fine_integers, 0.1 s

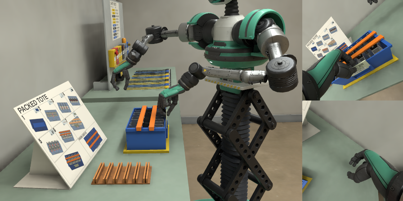R 480 -264 178, 0 0 -100, 82 -58 0, 24, tips 15 27 124, 23 66 125, 6 66 125, -10 40 66, -21 39 60. L 408 64 115, 13 -6 -99, -85 50 -14, 0, tips 15 -40 123, 23 -52 126, 6 -52 125, -10 -43 55, -22 -42 51. Base. Camera 1035 1193 507, -43 -87 -25, -89 45 -4
48020,-26439,17754,-27890,-14418,-8,2406,1504,2689,12398,2336,6604,12540,646,6586,12492,-963,4042,6632,-2146,3918,5994,40812,6380,11525,-15167,26518,-1839,0,1533,-4031,12336,2337,-5165,12566,612,-5182,12457,-1006,-4328,5543,-2191,-4166,5075,0,0,0

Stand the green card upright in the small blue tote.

48012,-26438,17761,-27888,-14418,-8,2429,1519,2677,12398,2341,6620,12543,646,6516,12466,-964,4045,6641,-2112,3915,5951,41049,6404,11430,-15457,26825,-1440,0,2229,-7638,10233,1766,-2932,11343,446,-3416,11385,-1019,-4357,5519,-2151,-4165,5078,4,-3,0
